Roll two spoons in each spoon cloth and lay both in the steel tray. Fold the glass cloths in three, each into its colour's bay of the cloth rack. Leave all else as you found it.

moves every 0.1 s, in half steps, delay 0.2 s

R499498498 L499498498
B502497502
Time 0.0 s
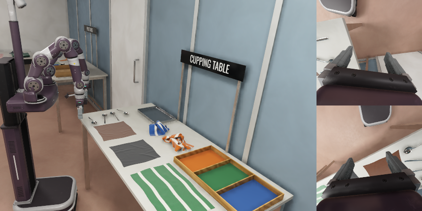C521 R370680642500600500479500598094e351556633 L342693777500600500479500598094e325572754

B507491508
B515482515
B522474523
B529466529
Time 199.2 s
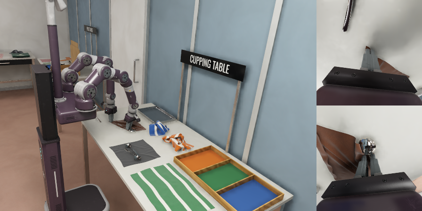C521 R449722681481597514441500419015e438606646 L410723713500600500563500578002e402596708

R500498497500500500492
R500500497500500500503
hold
R498498499500500500497
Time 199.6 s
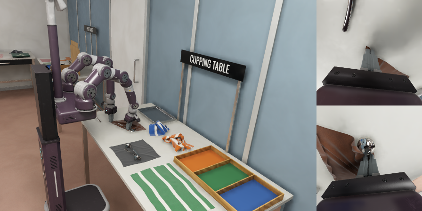C521 R449722681481597514441500419009e438606646 L410723713500600500563500578002e402596708

hold
hold
R500500500500500500504
hold
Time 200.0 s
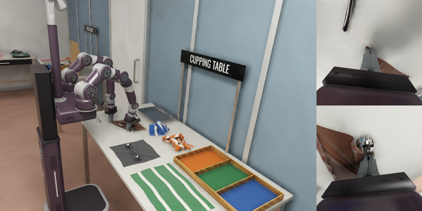C521 R449722681480597514441500419005e438606646 L410723713500600500563500578002e402596708

hold
R498498499500500500497
hold
hold
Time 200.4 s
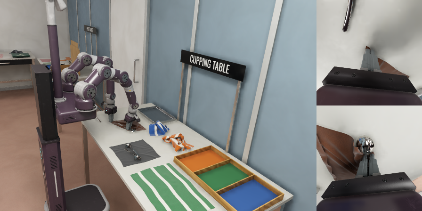C521 R449722681480597514441499419008e438606646 L410723713500600500563500578002e402596708

R500500497500500500504
hold
hold
hold
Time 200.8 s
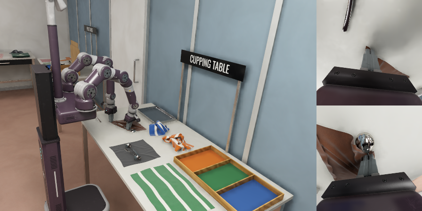C521 R449722681480597514441499419007e438606646 L410723713500600500563500578002e402596708

R502498497
R505496493
R510498490
R514498488
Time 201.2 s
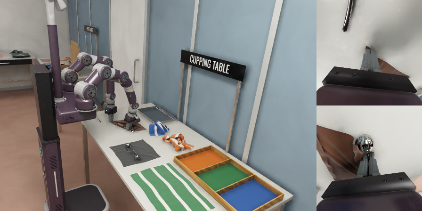C521 R449722681480597514441499419008e439606645 L410723713500600500563500578002e402596708

R514498488
R515498486
R515500486
R515500486
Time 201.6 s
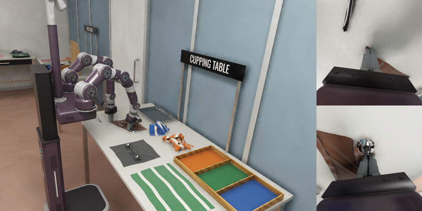C521 R452721679480597514441499419008e441606644 L410723713500600500563500578002e402596708

R515500486
R518500485
R519500484
R517500483
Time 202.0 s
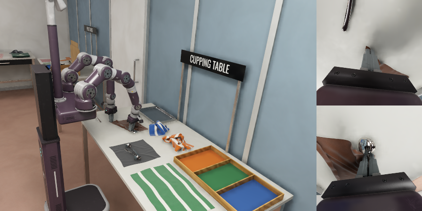C521 R455721676480597514441499419008e443606642 L410723713500600500563500578002e402596708

R516500484
R516500484
R516500484
R516500484
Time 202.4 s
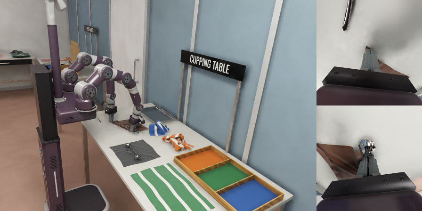C521 R459721674480597514441499419008e445606640 L410723713500600500563500578002e401596708

R516500484
R514500483
R516500484
R516500487
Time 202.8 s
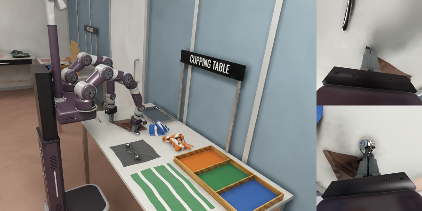C521 R462721671480597514441499419008e447606638 L410723713500600500563500578002e402596708

R515500486
R514500488
R512500489
R510500490
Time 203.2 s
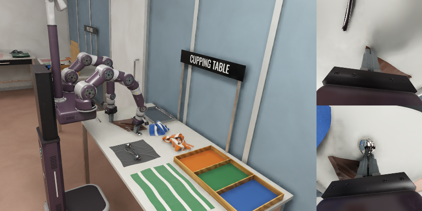C521 R466722668480597514441499419008e449607636 L410723713500600500563500578002e402596708

R507498493
R503498495
R501498496
hold
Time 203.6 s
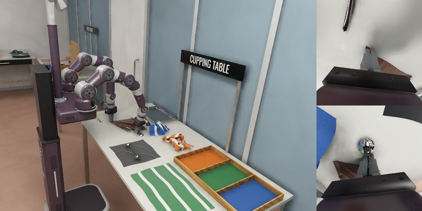C521 R468722666480597514441499419008e450607635 L410723713500600500563500578002e402596708

hold
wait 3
R497500500
hold
hold
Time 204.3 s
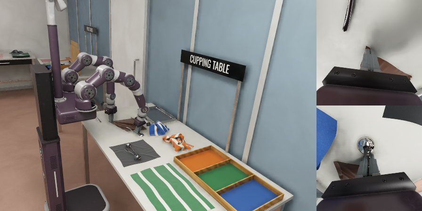C521 R468722666480597514441499419007e450607635 L410723713500600500563500578002e402596708

hold
R497498500
R495498504500500500492
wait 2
R498500499
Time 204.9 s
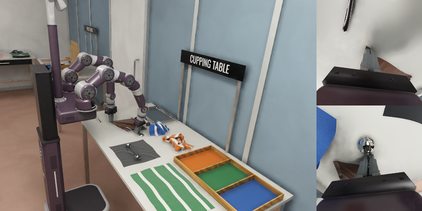C521 R468721667480597514441500419000e450607635 L410723713500600500563500578002e402596708

hold
hold
hold
hold
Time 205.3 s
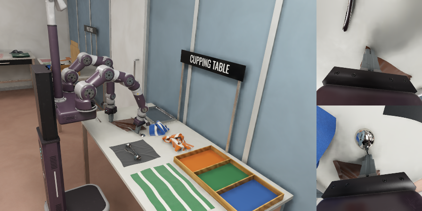C521 R468722667480597514441499419000e450607635 L410723713500600500563500578002e402596708

R498488499501500498514
R497478500501500498512
R492474504498500496500
R486476510491502491504
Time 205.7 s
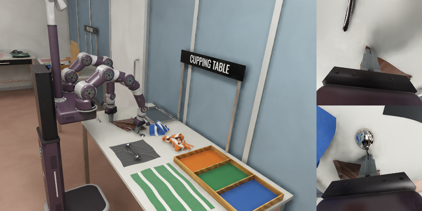C521 R468720667481597514441500419013e449605635 L410723713500600500563500578002e402596708

R477484518488502486500
R471494521487502484503
R473500518487500484500
R479500517489500485500
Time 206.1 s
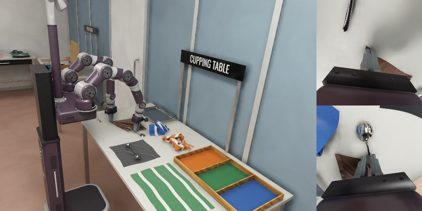C521 R464716670489599508440499420019e443600641 L410723713500600500562500578002e402596708

R484500513492502490500
R488500506496500492500
R493500503498500496500
R497498500498500499504
